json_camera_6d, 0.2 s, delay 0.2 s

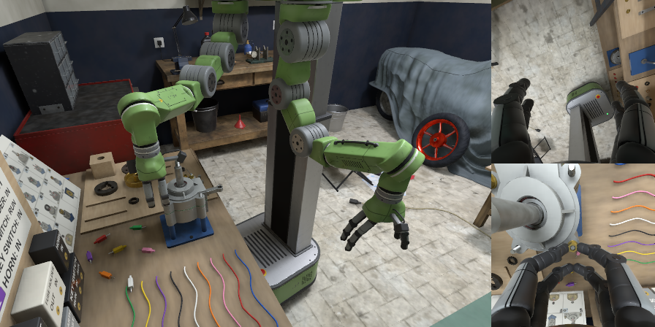R -238 101 768, 1 85 53, 35 49 -80, 9, tips 18 -12 147, 18 13 147, -18 7 146, -18 -7 146. L 344 208 756, 1 85 52, -100 2 -2, 126, tips 18 74 147, 18 -74 147, -18 -74 147, -18 74 147. Base. Camera 645, -1 -85 -52
{"right": {"position": [-0.238, 0.101, 0.768], "rotation": [0.938, -0.191, 0.290, 0.347, 0.491, -0.799], "gripper": 0.009, "thumb": [0.018, -0.012, 0.147], "index": [0.018, 0.013, 0.147], "middle": [-0.018, 0.007, 0.146], "ring": [-0.018, -0.007, 0.146]}, "left": {"position": [0.344, 0.208, 0.756], "rotation": [0.032, 0.519, -0.854, -0.999, 0.023, -0.023], "gripper": 0.126, "thumb": [0.018, 0.074, 0.147], "index": [0.018, -0.074, 0.147], "middle": [-0.018, -0.074, 0.147], "ring": [-0.018, 0.074, 0.147]}, "base": [0.000, 0.000, 0.000]}

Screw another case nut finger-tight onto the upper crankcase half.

{"right": {"position": [-0.236, 0.095, 0.778], "rotation": [0.920, 0.194, -0.339, -0.391, 0.486, -0.782], "gripper": 0.000, "thumb": [0.019, -0.003, 0.144], "index": [0.018, 0.002, 0.142], "middle": [-0.018, -0.001, 0.143], "ring": [-0.018, 0.001, 0.143]}, "left": {"position": [0.344, 0.208, 0.756], "rotation": [0.032, 0.520, -0.853, -0.999, 0.022, -0.023], "gripper": 0.126, "thumb": [0.018, 0.074, 0.147], "index": [0.018, -0.074, 0.147], "middle": [-0.018, -0.074, 0.147], "ring": [-0.018, 0.074, 0.147]}, "base": [0.000, 0.000, 0.000]}
